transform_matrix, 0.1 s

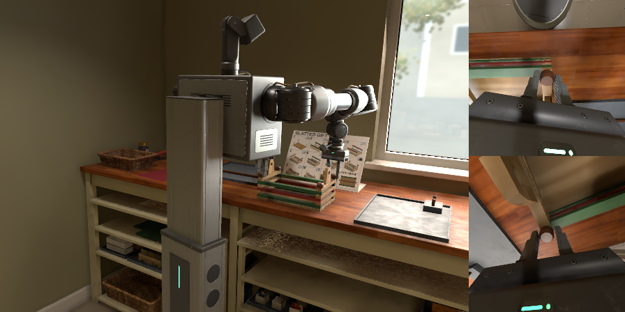R 601 -145 122, 0 0 -100, -2 100 0, 32. L 376 96 123, 0 0 -100, 8 100 0, 28. Base. Camera -904 -900 515, 73 66 -19, 68 -74 3
right matrix: -1.000 -0.015 -0.003 0.601 -0.015 1.000 -0.004 -0.145 0.003 -0.004 -1.000 0.122; gripper: 0.032
left matrix: -0.997 0.076 -0.003 0.376 0.076 0.997 0.003 0.096 0.003 0.003 -1.000 0.123; gripper: 0.028
base: 0.000 0.000 0.000

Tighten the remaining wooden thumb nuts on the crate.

right matrix: -0.998 0.062 -0.001 0.600 0.062 0.998 0.000 -0.145 0.001 0.000 -1.000 0.122; gripper: 0.042
left matrix: -0.987 0.159 -0.002 0.376 0.159 0.987 0.004 0.094 0.003 0.004 -1.000 0.123; gripper: 0.042
